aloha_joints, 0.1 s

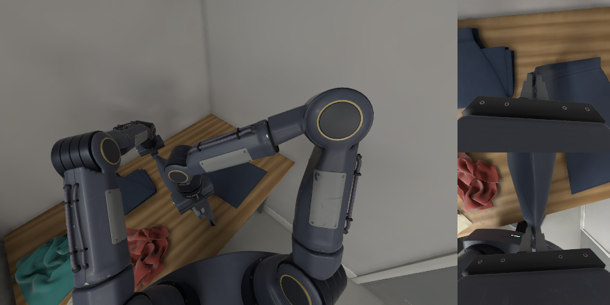R joints -19 35 37 109 -32 68 50, 297 31 1064, -8 -4 -100, 42 -91 1, 6. L joints -9 58 -15 64 -23 43 39, 680 232 956, 31 14 -94, 42 -91 0, 6. Torso joints 590. Base. Head -12 48. Camera 48 -12 1602, 65 -14 -74, -21 -98 0
[-0.154, 1.009, -0.259, 1.120, -0.405, 0.748, 0.681, 0.06, -0.328, 0.618, 0.647, 1.908, -0.563, 1.183, 0.869, 0.06, 0.590, 0.000, 0.000, 0.000, -0.210, 0.838]

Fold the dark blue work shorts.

[-0.157, 1.016, -0.260, 1.110, -0.406, 0.753, 0.683, 0.06, -0.320, 0.616, 0.647, 1.909, -0.562, 1.183, 0.861, 0.06, 0.590, 0.017, -0.025, -0.002, -0.211, 0.840]
